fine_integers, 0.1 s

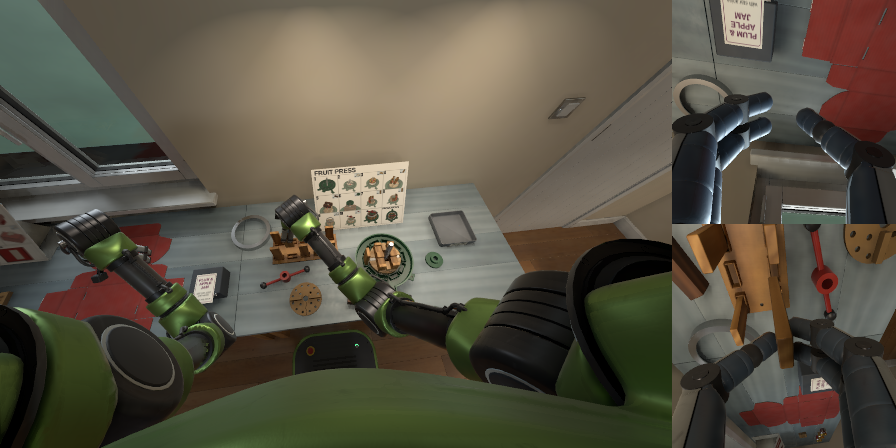R 512 139 211, -9 26 -96, -100 -2 8, 6, tips 0 -12 144, 12 11 147, -12 11 146. L 417 564 314, 18 1 -98, -7 100 0, 20, tips 0 19 146, 12 -18 147, -12 -17 146. Base. Head -6 59. Camera 101 -4 950, 51 -5 -86, -10 -99 0
51197,13894,21086,-21211,21113,3741,600,0,-1210,14439,1151,1094,14655,-1152,1106,14621,41712,56433,31436,-1007,29613,96,1954,0,1900,14575,1152,-1790,14671,-1152,-1738,14644,0,0,0,-1008,10289

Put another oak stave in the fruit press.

52254,11021,27862,-20254,21923,3640,0,0,761,13419,1151,-531,13928,-1152,-376,13932,41731,56424,31439,-1006,29613,102,1951,0,1900,14517,1152,-1797,14613,-1151,-1751,14645,-4,9,1,-1010,10289
